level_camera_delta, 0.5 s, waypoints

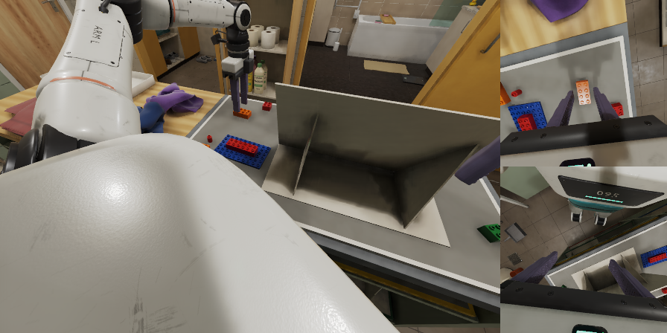R 208 99 32, 0 100 0, -58 0 82, 128. L -36 359 623, 0 100 1, 44 -1 90, 48. Base. Head 54 49. Camera 416, 0 75 66, 100 0 0

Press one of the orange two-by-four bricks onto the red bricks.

R500500500 L498526500 E499500
